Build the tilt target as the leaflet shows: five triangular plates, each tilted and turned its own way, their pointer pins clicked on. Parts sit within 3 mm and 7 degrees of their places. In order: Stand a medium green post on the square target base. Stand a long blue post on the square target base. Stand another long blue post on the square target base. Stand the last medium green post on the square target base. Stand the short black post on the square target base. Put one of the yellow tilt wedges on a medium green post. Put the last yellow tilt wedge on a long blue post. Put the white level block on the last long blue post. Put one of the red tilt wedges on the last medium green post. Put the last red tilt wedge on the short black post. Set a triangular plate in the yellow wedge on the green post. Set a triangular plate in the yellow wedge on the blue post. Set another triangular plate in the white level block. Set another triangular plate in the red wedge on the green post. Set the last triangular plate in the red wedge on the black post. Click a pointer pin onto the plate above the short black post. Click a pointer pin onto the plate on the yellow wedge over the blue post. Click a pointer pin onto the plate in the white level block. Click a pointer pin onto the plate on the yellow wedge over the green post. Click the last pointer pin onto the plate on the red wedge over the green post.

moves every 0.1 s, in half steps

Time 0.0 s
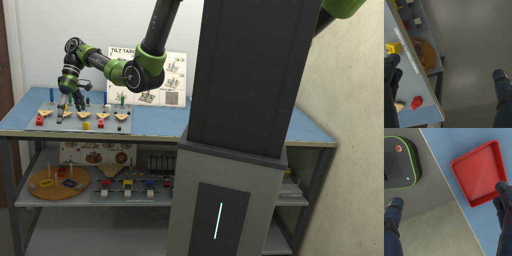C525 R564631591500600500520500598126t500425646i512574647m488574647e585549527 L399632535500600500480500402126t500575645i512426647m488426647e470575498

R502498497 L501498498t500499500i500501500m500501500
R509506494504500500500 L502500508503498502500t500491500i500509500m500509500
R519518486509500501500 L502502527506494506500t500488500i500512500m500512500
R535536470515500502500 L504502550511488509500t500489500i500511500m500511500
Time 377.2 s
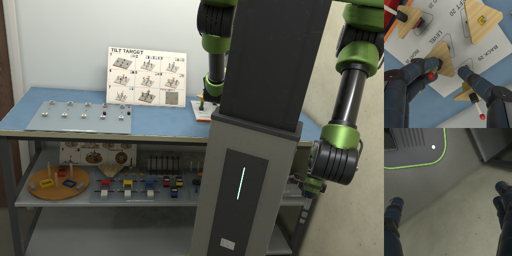C525 R631688503507598519535479591126t500425646i512574647m488574647e604600433 L549628664505600495426507567027t500523646i512479647m488478647e538609580

hold
hold
L498500499
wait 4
L499500497
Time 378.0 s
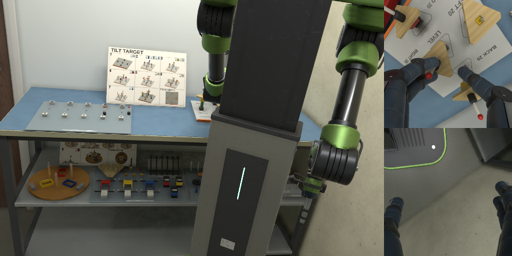C525 R631688503507598519535479591126t500425646i512574647m488574647e604600433 L549628664505600495426507567027t500523646i512479647m488478647e538609580

L499504497
L499506497
L498508499
L498510499
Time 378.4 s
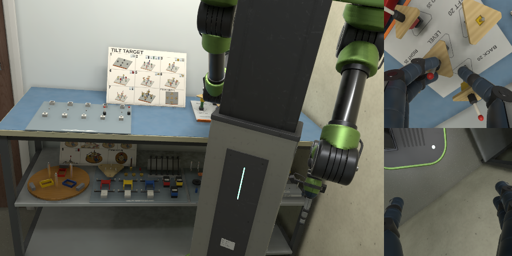C525 R631689503507598519535479591126t500425646i512574647m488574647e604600433 L549629664505600495426507567027t500523646i512479646m488479646e538609580

L498512499
L498512499
Li500498501
L498512499
hold
L499508497
L499504497
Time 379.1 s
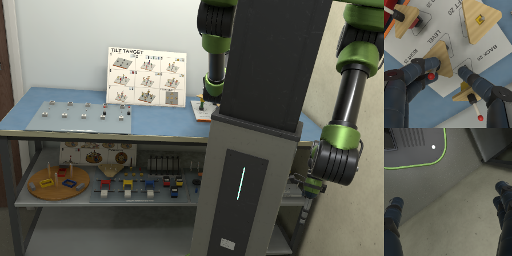C525 R631689503507598519535479591126t500425646i512574647m488574647e604600433 L549629664505600495426507567027t500523646i512479646m488479646e538609580

L499500497i500497502m500498501
L498496499
L499494497
hold
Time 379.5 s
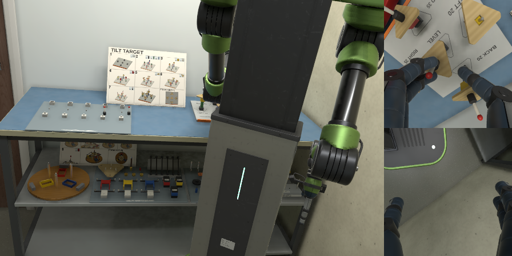C525 R631689503507598519535479591126t500425646i512574647m488574647e604600433 L549628664505600495426507567028t500523646i512477647m488477647e538609581

L504496493i500500499m500501500
L505496492i500501499
L509496489i500502499
L509496489
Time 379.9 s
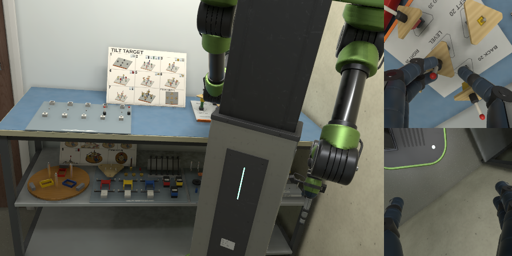C525 R631688503507598519535479591126t500425646i512574647m488574647e604600433 L550628663505600495426507567028t500523646i512477647m488478647e538609580

L510498488
L508498491
hold
hold
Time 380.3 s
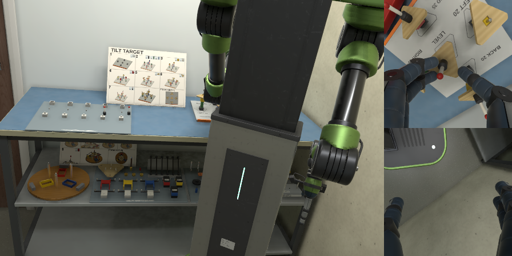C525 R631688503507598519535479591126t500425646i512574647m488574647e604600433 L551628662505600495426507567028t500523646i512478647m488478647e539609579

hold
L499484497
L499468497
L499442497
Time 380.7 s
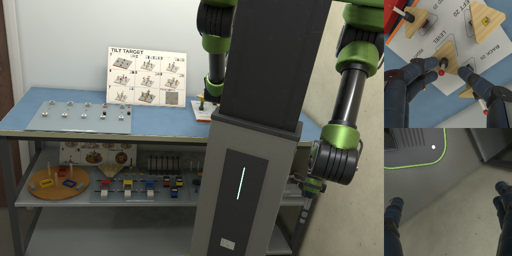C525 R631688503507598519535479591126t500425646i512574647m488574647e604600433 L551625662505600495426507567027t500523646i512478647m488478647e539609580

L493428496t500497500i500503500m500503500
L463434491501498498500t500495499i500504499m500504499
L426452482504496498500t500497500i500503500m500503500
L395480471507492497500t500494498i500504499m500505499
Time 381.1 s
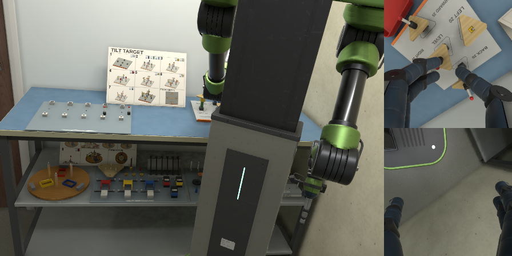C525 R631689503507598519535480591126t500425646i512574647m488574647e604600433 L544614660506600497425506566021t500519645i512481646m488481647e537607583

L381502464507488497500t500501500i500500501m500501500
L374516463506486499500t500501500
L373520462506484499500i500499500
L374522460506482502500
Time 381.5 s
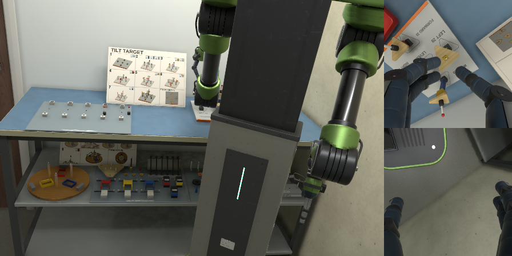C525 R631688503507598519535479591126t500425646i512574647m488574647e604600433 L524616655507600501420505560020t500519645i512481647m488483646e528612576

L375524458506480502500m500499500
L376526456503480502500
L376526456503482502500
L376526456503482502500
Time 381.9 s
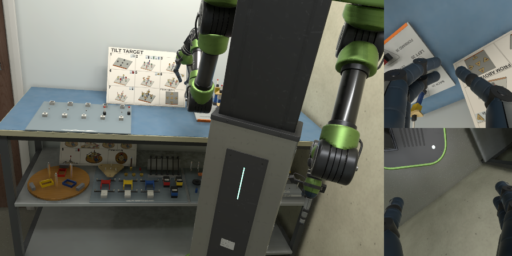C525 R631688503507598519535479591126t500425646i512574647m488574647e604600433 L500621647506600505413503550021t500519645i512482646m488482646e520616567

L378526458503482502500
L379526456502482501500
L380526454501482503500
L378526453501482503500
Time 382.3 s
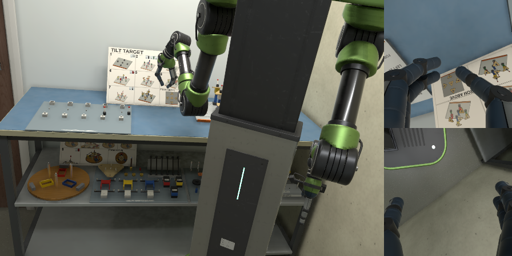C525 R631688503507598519535479591126t500425646i512574647m488574647e604600433 L478626639505600506408502540021t500519645i512482646m488482646e515618561

L378528453498482503500
L378528453498482503500
L380528454496482502500
L380528454497482501500
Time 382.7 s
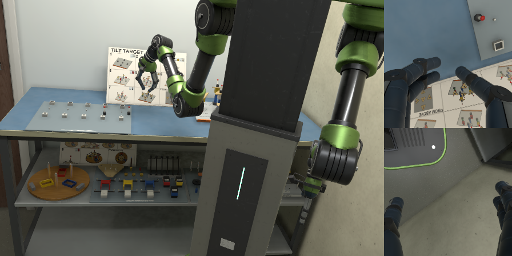C525 R631688503507598519535479591126t500425646i512574647m488574647e604600433 L456632631504600505404502530021t500519645i512482646m488482646e509618558

L381528453496482500500
L379528451496480500500
L380528450496482500500
L383530449494482498500
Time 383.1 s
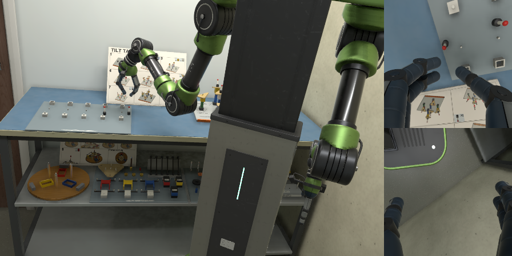C525 R631688503507598519535479591126t500425646i512574647m488574647e604600433 L435637622505600503402505519021t500519645i512482646m488482646e502617558

L385530450494484498500
L394530451494486498500
L405530456496492500500
L425528464496496500500
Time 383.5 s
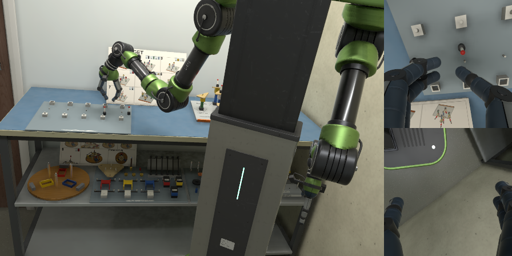C525 R631688503507598519535479591126t500425646i512574647m488574647e604600433 L418642615507600500401507511021t500519645i512482646m488482646e493614559

L448524474
L472514484
hold
L499500497
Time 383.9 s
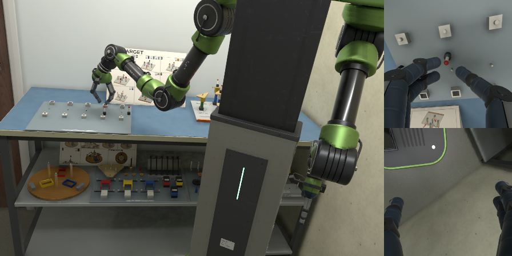C525 R631688503507598519535479591126t500425646i512574647m488574647e604600434 L411645611507600499401507511021t500519645i512482646m488482646e490613559

hold
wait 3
L504500500
hold
hold
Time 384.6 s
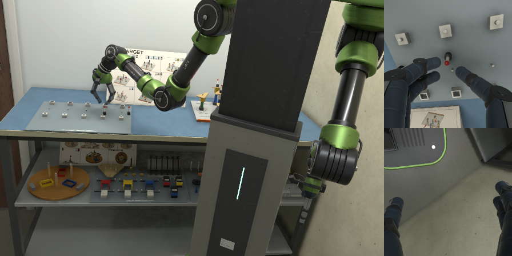C525 R631688503508598519535479591126t500425646i512574647m488574647e604600433 L411646611507600499401507511021t500519645i512482646m488482646e490613558

hold
L503510499
L501524498
L501542498
L501550498
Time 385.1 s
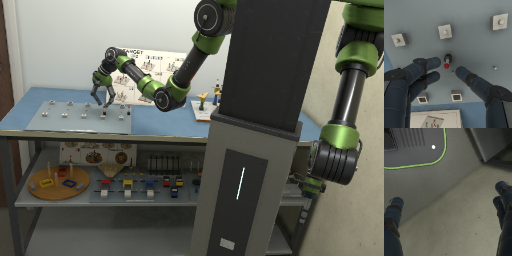C525 R631688503507598519535479591126t500425646i512574647m488574647e604600433 L411649611507600499401507511021t500519645i512482646m488482646e491613558

L503552499
L503546499
L503534499
L501520498
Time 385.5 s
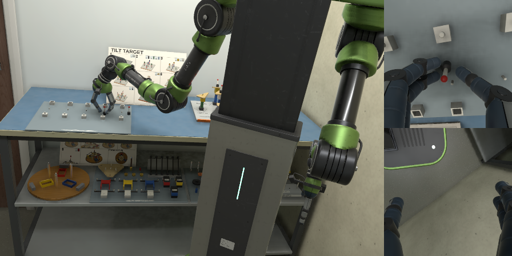C525 R631688503507598519535479591126t500425646i512574647m488574647e604600433 L412658611507600499401507511021t500519645i512482646m488482646e492614557

L501510498
hold
hold
Lt500497500i500504500m500504500
Lt500496500m500505500
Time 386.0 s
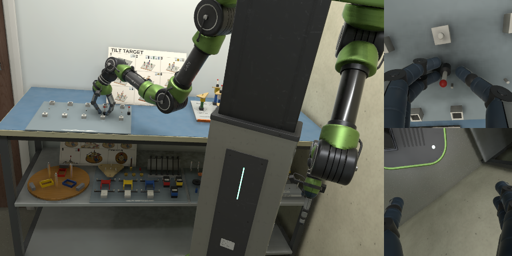C525 R631688503507598519535479591126t500425646i512574647m488574647e604600433 L412659611507600499401507511021t500519645i512482646m488482646e492614557

Li500504500
Lt500496500i500504500m500505500
Lt500496500i500504500m500505500
Lt500496500i500504500
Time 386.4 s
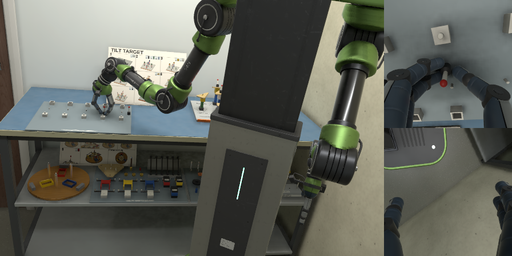C525 R631688503507598519535479591126t500425646i512574647m488574647e604600433 L412659611507600499401507511010t500514645i512487646m488488647e492614557

Lt500501500i500500501m500501500
Lt500495498i500504498m500504498
Lt500489495i500508496m500509496
Lt500487495i500510496m500510496
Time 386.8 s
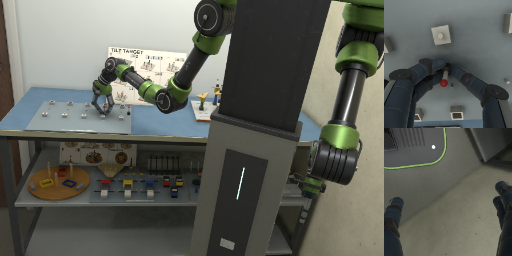C525 R631688503507598519535479591126t500425646i512574647m488574647e604600433 L412659611507600499401507511005t500512644i512489646m488491646e492614557

Lt500492496i500507497m500506497
Lt500493497i500508497m500505498
Lt500493497i500509496
Lt500492497
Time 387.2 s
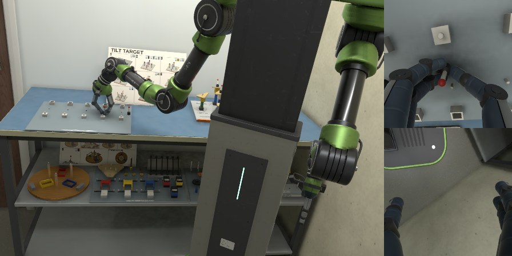C525 R631688503507598519535479591126t500425646i512574647m488574647e604600433 L412659611507600499401507511002t500510644i512489646m488493645e492614557

Lm500505498
hold
L503496499t500491496i500510496m500506498
L503486499
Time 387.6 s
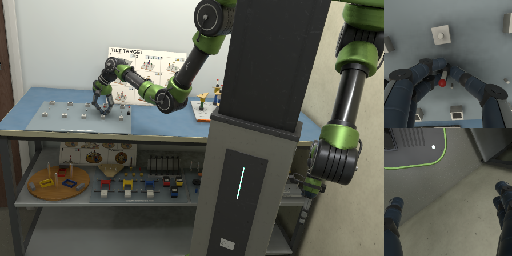C525 R631688503507598519535479591126t500425646i512574647m488574647e604600433 L412659611507600499401507511002t500510644i512489646m488493645e492614557

L504474500t500490496
L514456504
L530444509i500511496
L557438522501502498500m500507497
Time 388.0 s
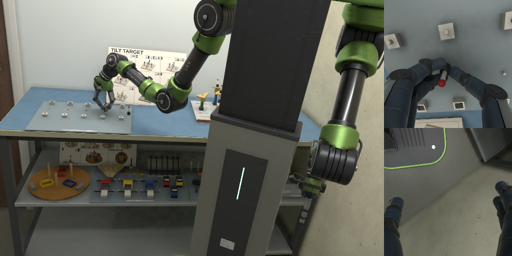C525 R631688503508598519535479591126t500425646i512574647m488574647e604600433 L414653612507600499401507511002t500510644i512489646m488493645e493614557

L584440532503506495500t500489495i500512495
L604446542503512492500t500488495i500513495m500508497
L611454545502516489500m500507497
L613462546503518488500t500489495
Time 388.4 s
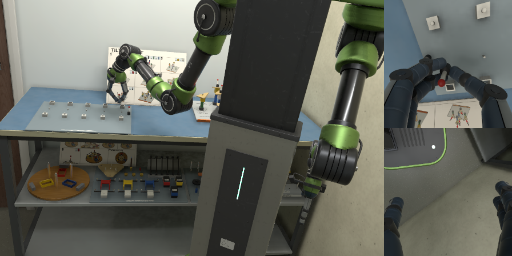C525 R631688503508598519535479591126t500425646i512574647m488574647e604600433 L427645618509600500402509515001t500510644i512489646m488493645e498616558

L613468546503518488500
L615472547504518486500
L616474548504520486500
L616476548504520486500t500490496i500512495m500506498
